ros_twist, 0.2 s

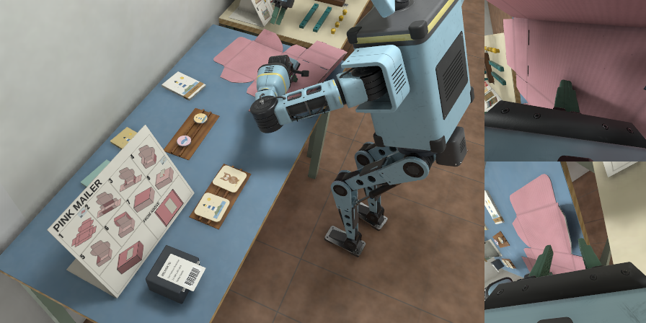R 668 -172 898, 2 53 -85, 2 -85 -53, 50. L 436 30 815, 0 -64 -77, 0 77 -64, 0. Base. Camera -254 1346 2041, 38 -52 -77, -81 -59 0

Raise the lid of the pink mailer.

right_twist: {linear: {x: 0.003, y: 0.004, z: -0.023}, angular: {x: 0.07, y: 0.02, z: -0.01}}
right_gripper: {position: 0.050}
left_twist: {linear: {x: 0.000, y: 0.000, z: 0.000}, angular: {x: 0.00, y: 0.00, z: 0.00}}
left_gripper: {position: 0.000}
cmd_vel: {linear: {x: 0.000, y: 0.000}, angular: {z: 0.00}}
